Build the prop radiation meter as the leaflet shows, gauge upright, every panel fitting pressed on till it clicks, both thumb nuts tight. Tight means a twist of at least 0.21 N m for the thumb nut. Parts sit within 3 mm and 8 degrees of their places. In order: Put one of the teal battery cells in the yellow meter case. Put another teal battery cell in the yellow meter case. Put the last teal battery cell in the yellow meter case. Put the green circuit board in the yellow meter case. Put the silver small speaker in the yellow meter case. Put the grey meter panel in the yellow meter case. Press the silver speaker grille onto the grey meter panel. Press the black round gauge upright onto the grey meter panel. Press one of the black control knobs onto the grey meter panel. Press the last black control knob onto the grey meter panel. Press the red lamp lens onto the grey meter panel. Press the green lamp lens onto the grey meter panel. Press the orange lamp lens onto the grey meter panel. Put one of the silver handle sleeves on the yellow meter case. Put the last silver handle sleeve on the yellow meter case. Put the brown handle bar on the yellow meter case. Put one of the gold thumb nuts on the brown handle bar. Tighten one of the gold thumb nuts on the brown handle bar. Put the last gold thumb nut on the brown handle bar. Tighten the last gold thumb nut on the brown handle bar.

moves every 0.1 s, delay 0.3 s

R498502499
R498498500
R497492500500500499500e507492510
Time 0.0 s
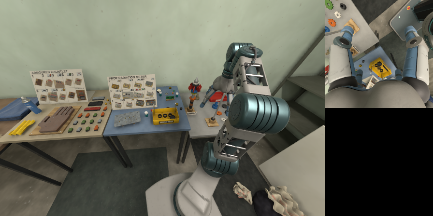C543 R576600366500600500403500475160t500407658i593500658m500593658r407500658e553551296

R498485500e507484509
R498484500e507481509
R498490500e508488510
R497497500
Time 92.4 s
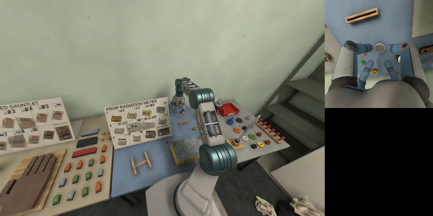C543 R533664422500600500429500570051t500465657i535500657m500535657r465500657e547582353

R500511500
R499517499e501507500
R498522499
R497524499
R498524499
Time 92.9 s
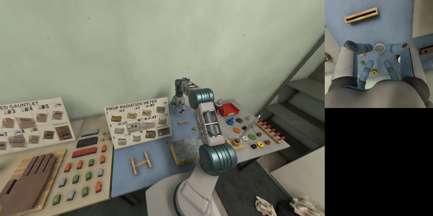C543 R533666422501600500429501570051t500465657i535500657m500535657r465500657e546582353

R498521500
R499518500
R499514500
R500510500
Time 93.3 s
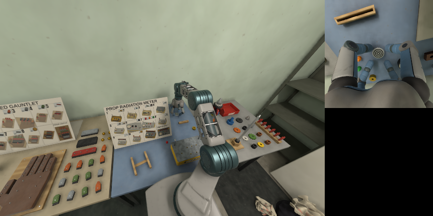C543 R532673421501600500429501570051t500465657i535500657m500535657r465500657e546585354

hold
hold
Rt500505500i496500500m500496500r505500500
hold
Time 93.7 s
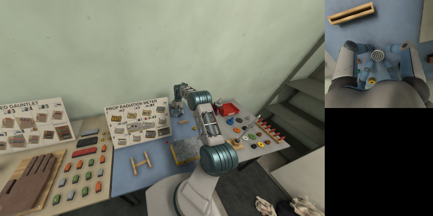C543 R532676421500600500428500570051t500465657i535500657m500535657r465500657e546587355

Rt500505500i496500500m500495500r505500500
Rt500505500i496500500m500495500r505500500
Rt500505500i496500500m500495500r505500500
Rt500505500i496500500m500495500r505500500
Rt500505500i496500500m500495500r505500500
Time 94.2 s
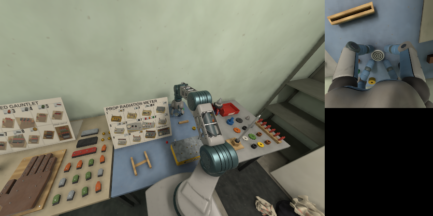C543 R532676421500600500429500570044t500469657i532500657m500532657r469500657e546587355

Rt500499500i496500500m500501500r505500500
Rt500501500i499500500m500498500r502500500
Rt500504498i495500498m500493497r506500497
Rt500508497i491500496m500488496r510500496
Rt500508497i489500496m500488495r511500495
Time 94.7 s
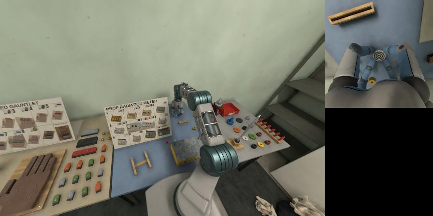C543 R532676422500600500429500570036t500473658i527500658m500528658r474500658e546587355

Ri490500496
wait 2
R500498499500499500500
R500488498500498500500
R500477493500496500500
R500471485500493500500
R501470473500490500500
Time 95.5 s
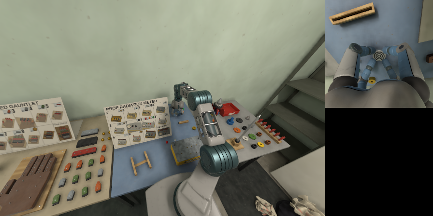C543 R532674421500600500428500569032t500475657i526500657m500526657r475500657e546586355

R504474462500487500500
R506480453499486500500e515472458
R507485448499485500500e516475456
R507489447499484500500e516478454
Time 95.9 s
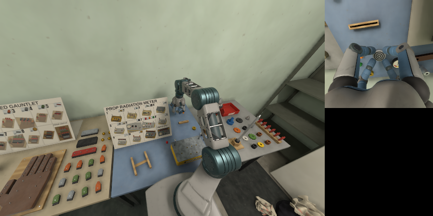C543 R532661413500600501420500560032t500475657i526500657m500526657r475500657e548577347

R506492446499484500500e514478455
R505495445499484500500e513479455
R505497444499483500500e513482455
R507498445499482500500
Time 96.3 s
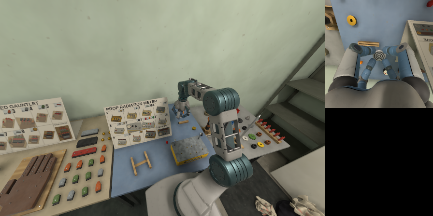C543 R535653392500600502409500541032t500475657i526500657m500526657r475500657e554566328

R508498447499482500500
R509499447498482500500
R510501447498481500500
R514502447499480500500
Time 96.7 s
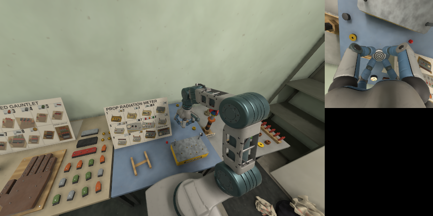C543 R537649369500600502402500517032t500475657i526500657m500526657r475500657e560558308

R520503449499480500500
R528506455499481500500
R535510464499482500500
R536513474499486500500
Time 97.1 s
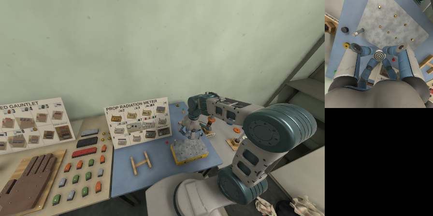C543 R543648346500600502401500489032t500475657i526500657m500526657r475500657e567553288

R532515483499490499500
R525515489499493499500
R518514494499496499500
R510510497500498500500
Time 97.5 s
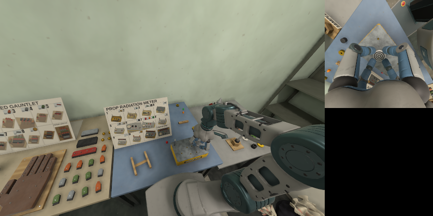C543 R556650332499600501406500467032t500475657i526500657m500526657r475500657e572551271

hold
hold
hold
hold
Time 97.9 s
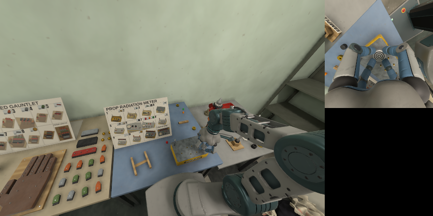C543 R563653330499600501408500461032t500475657i526500657m500526657r475500657e572551269

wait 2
R500509501
R501514501
R501515501
R501514500
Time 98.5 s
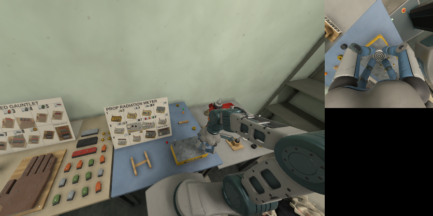C543 R563653330500600501408500461032t500475657i526500657m500526657r475500657e573551269

R500513499
R500512500
R500512500
R500511500
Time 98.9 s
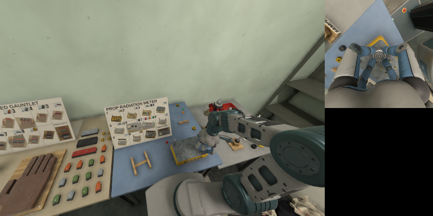C543 R563657330500600501408500461032t500475657i526500657m500526657r475500657e572552271

R500509500
hold
R500505500
R501502500
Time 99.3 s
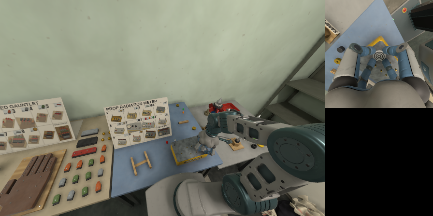C543 R563659330500600501408500461032t500475657i526500657m500526657r475500657e572552273

hold
hold
hold
hold
hold
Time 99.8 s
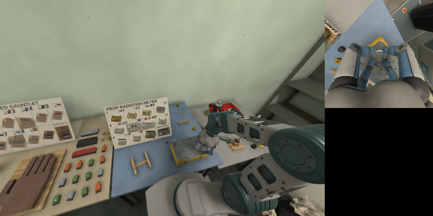C543 R563659330500600501408500461032t500475657i526500657m500526657r475500657e572552272

hold
hold
R499506500
R499507500
R500507500
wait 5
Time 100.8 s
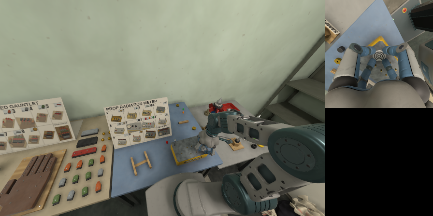C543 R563659330500600501408500461033t500475657i527500657m500527657r475500657e572552273

hold
Rt500503499i495500498m500495498r505500498
R500505500t500499500i501500500m500499500r499500500
R500504500t500498500i502500500m500502500r498500500
R500502500t500496500i504500500m500504500r496500500
R500495500t500493500i507500500m500507500r493500500
R500487501i505500500m500505500
R499478503500498500500
R497472506499497500500
R494467516499495500500
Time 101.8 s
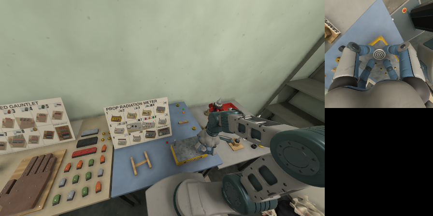C543 R563656330500600501408500461044t500469657i532500657m500532658r469500657e572551271

R490466526500494500500
R486476537500493500500
R482489544499492499500
R480502549499492499500
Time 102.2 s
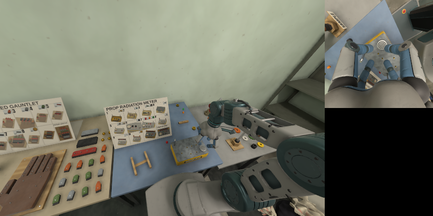C543 R562641335499600501410500456048t500467657i534500657m500534658r467500657e573552268

R480511550500492500500
R481516550501492500500
R481519549501492500500e487512549
R480521548501491500500
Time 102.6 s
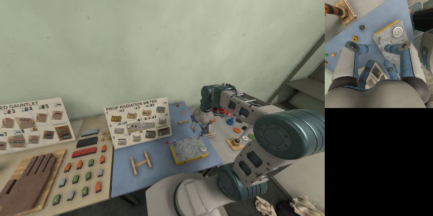C543 R554636353500600500415500447048t500467657i534500657m500534658r467500658e570552283

R480523546501492500500
R480524547501492500500
R480524546501492500500
R478522545501492500500
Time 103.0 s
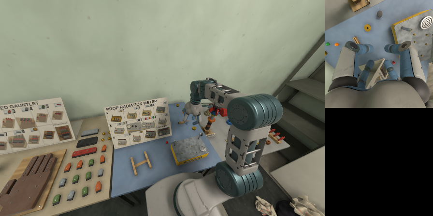C543 R546642374500600500423500437048t500467657i534500657m500534658r466500658e564556305

R475521545501493500500
R473521546501493500500
R472520547502494500500
R470519545502494500500e476529540
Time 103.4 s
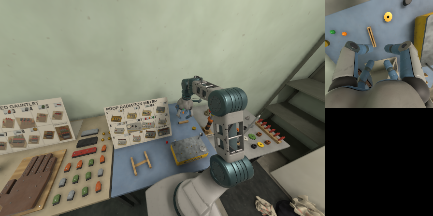C543 R538649393500600499430499428048t500467657i534500657m500534658r466500658e557563324

R468518543501495500500e474528538
R468519540501496500500e473529536
R468519538e472527533
R472518532e474525528
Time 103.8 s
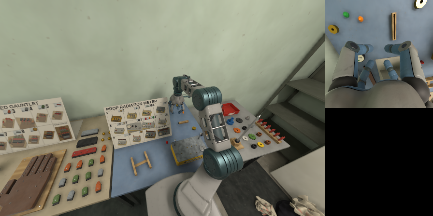C543 R526655412500600500437500422048t500467657i534500657m500534658r466500658e547573342

R476515526
R480513520
R485511515
R492508508
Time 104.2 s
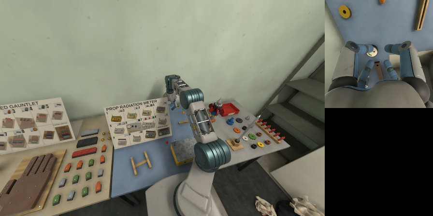C543 R514660426500600499439500421048t500467657i534500657m500534658r466500658e536585357

hold
hold
hold
hold
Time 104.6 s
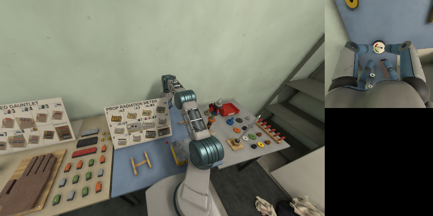C543 R508662431500600500439500421048t500467657i534500657m500534658r466500658e530591363

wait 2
R500511500t500491500i509500500m500509500r491500500
R500518500
R500524500m500507500
R501526499
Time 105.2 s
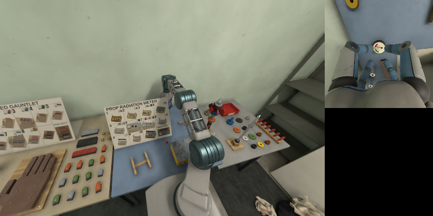C543 R508662431500600500439500421048t500467657i534500657m500534658r466500658e530591363

R500526499
R500523500
R500519500
R500516499
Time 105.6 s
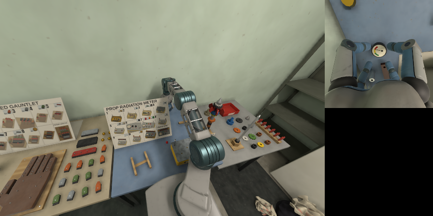C543 R509669431500600500439500421065t500458658i542500657m500542658r458500658e530593363

hold
R500507500
hold
hold
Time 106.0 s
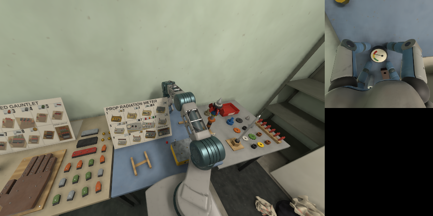C543 R508675431500600500439500421065t500458658i542500657m500542658r458500658e530595364

hold
Rt500505500i496500500m500495500r505500500
hold
Rt500505500i496500500m500495500r505500500
Rt500505500i496500500m500495500r505500500
Rt500505500i496500500m500495500r505500500
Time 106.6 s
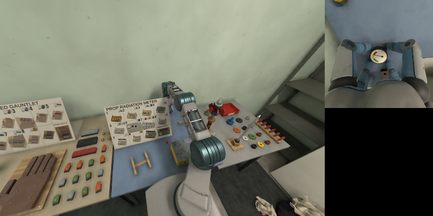C543 R508676431500600500439500421061t500460658i541500657m500540658r460500658e530596364

Rt500505500i496500500m500495500r505500500
Rt500501500i496500500m500498500r505500500
Ri496500501m500500499r501500500
Rt500502499i499500500m500497499r502500499
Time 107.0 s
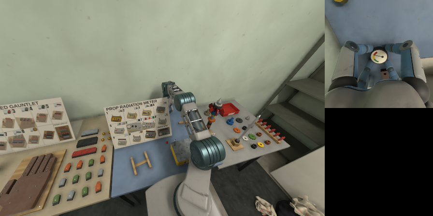C543 R509676431500600500439500421050t500466658i536500657m500535658r465500658e530596364

Rt500506498i495500498m500492497r507500497
Rt500509497i490500496m500487496r512500496
Rm500487496r512500496
hold
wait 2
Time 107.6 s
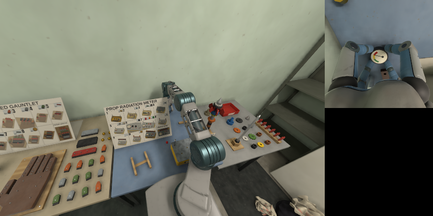C543 R509676431500600500439500421047t500467657i534500657m500534657r467500657e530596364

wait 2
R500496500
R502487498
R510482492
R519482485e519483484
R527483475e526477477
R532487467
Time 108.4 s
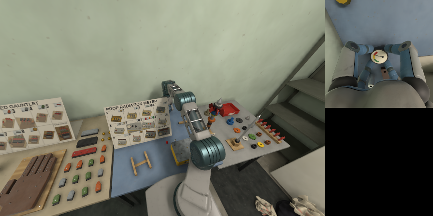C543 R509672431500600501439500421047t500468657i533500657m500533657r467500657e530594363

R531490460
R529492456
R527493454
R525495453
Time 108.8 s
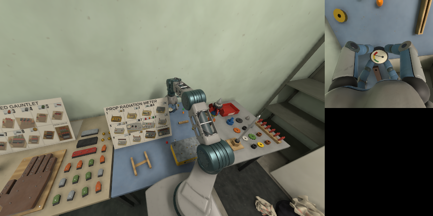C543 R519664421500600501439501421047t500468657i533500657m500533657r467500657e540584353

R521495453
R518494453
R516494452
R515494450
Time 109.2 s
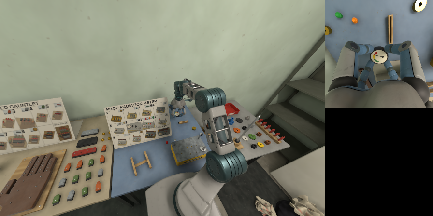C543 R531659403500600502439501421047t500468657i533500657m500533657r467500657e551571336

R513494449499499500500e516486455
R510495449e515486455
R508496448e513486454
R505496448
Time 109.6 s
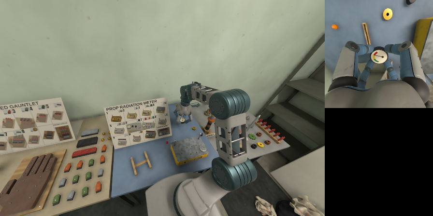C543 R538654382500600502439501421047t500468657i533500657m500533657r467500657e558562318

R502496446498499500500i490500496
R500496447
R497497448
R493498448
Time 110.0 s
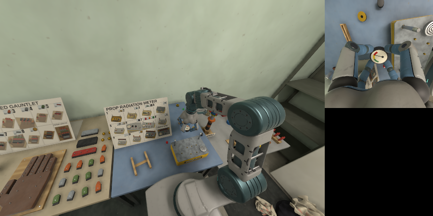C543 R542650360500600502440501420047t500468657i533500657m500533657r467500657e564555298

R489501450499499500500
R485506455
R481513467
R478518479
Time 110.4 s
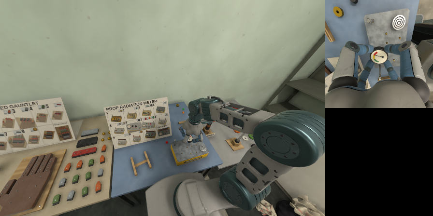C543 R540647338500600501440501420047t500468657i533500657m500533657r467500657e569552279

R480519491
R486517499e489501510
R493511502
hold
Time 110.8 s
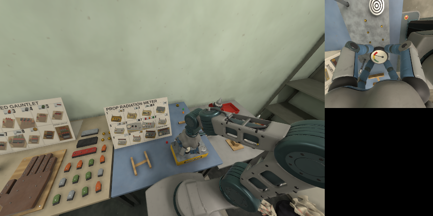C543 R533650323500600501441501419047t500468657i533500657m500533657r467500657e572551273

hold
R500505500
hold
hold
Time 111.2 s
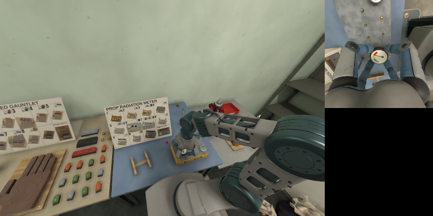C543 R529653323500600500441500419047t500468657i533500657m500533657r467500657e570552276

hold
R500509500500498500500
R500513500500496500500
R500515500500496500500
R500514500
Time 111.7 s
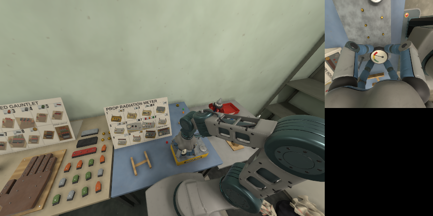C543 R529653323500600500441500419047t500468657i533500657m500533657r467500657e570552276

R500513499
R500511500
R500511500
R500511500
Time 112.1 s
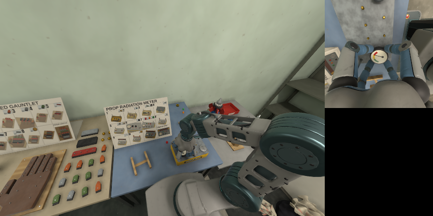C543 R529657323500600500445500417047t500468657i533500657m500533657r467500657e568552278

R500509500
R500506500
R500503500
R500501500
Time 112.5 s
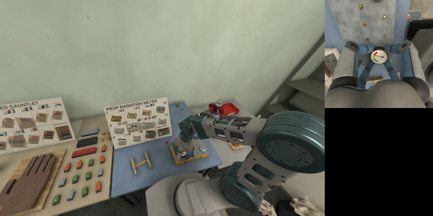C543 R529659323500600500445500417047t500468657i533500657m500533657r467500657e567552279

R500501500
hold
hold
Rt500507498m499489497
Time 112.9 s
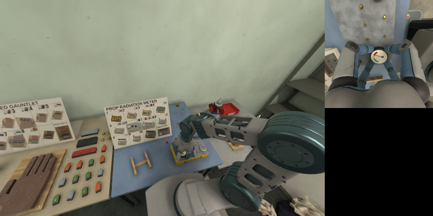C543 R529658323500600500445500417047t500468657i533500657m500533657r467500657e568552279

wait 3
R500506500
R500508500
hold
Rm499489496
Rm499489496
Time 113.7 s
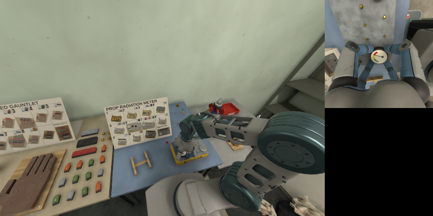C543 R529658323500600500445500417047t500467657i533500657m500533658r467500657e568552279

Rm499489496
Rm499489496
Rm499489497
Rm499489497
Rm499489497
Rm499489496
Rm499489496
Rm499489496
Rt500504499i495500498m499494498r506500498
R500504500t500501500i501500500m500500501r499500500
Rt500498500i502500500m500502500r498500500
R500503500t500496500i504500500m500504500r496500500
R500498500t500493500i506500500m500506499r494500500
R500491500
R501482500i502500501
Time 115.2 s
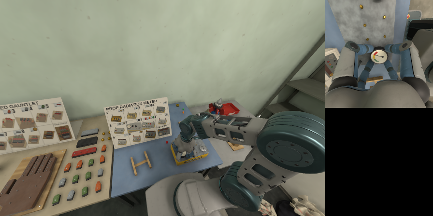C543 R529659323500600500445500417050t500466658i535500657m500535658r466500658e567552279

R502473501500502500500m500501500
R507466505500506500500
R512462511500511500500
R519464517499515500500
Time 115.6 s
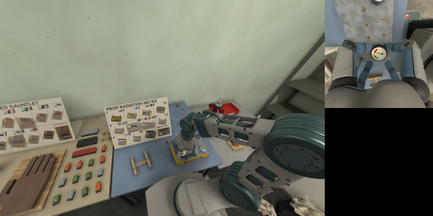C543 R530653323500600500445500417062t500460658i540500657m500540657r460500658e570552276

R527470523499518500500i501500500
R534480528500521499500
R539490531500523499500
R542500533500524499500
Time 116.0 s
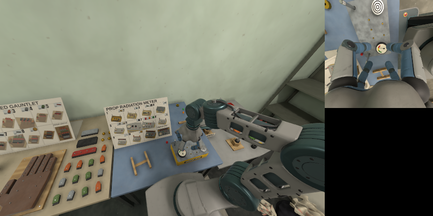C543 R534636327499600501434500425062t500459658i540500658m500541657r460500658e575552270

R542509534500525499500
R540517533500526499500
R538523532500527500500
R534531531501527500500
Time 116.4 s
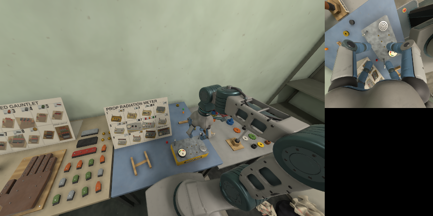C543 R550628339499600500413500450062t500459658i541500658m500541657r460500658e573551272

R529539529501526499500
R522545527501524499500
R515550524501521499500
R510550520501517499500
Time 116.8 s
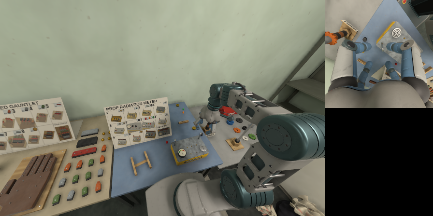C543 R566635353499600500401499486062t500459658i541500658m500541657r460500658e572552283

R506545517501513499500
R504536513501509500500e502512523
R503527509501506500500e502511515
R502519505
